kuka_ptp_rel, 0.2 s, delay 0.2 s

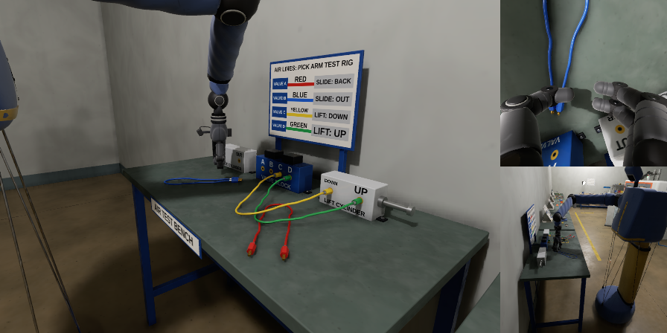R joints 87 28 -108 95 -67 -5 96, 780 -85 53, 4 6 -100, 50 86 7, 30, tips 0 -27 159, 15 25 160, -15 26 160. Torso joints 842. Base. Camera 201 -1026 336, 60 76 -25, 79 -62 0

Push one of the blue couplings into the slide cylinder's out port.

PTP_REL {A1 -0.14, A2 -0.01, A3 -0.04, A4 -0.13, A5 0.10, A6 -0.07, A7 -0.13}
GRIP(48.9)
SET_thumb({thumb_x 0.0, thumb_y -11.1, thumb_z 3.0})
SET_index({index_x 0.0, index_y 12.4, index_z 5.9})
SET_middle({middle_x 0.0, middle_y 12.3, middle_z 6.0})
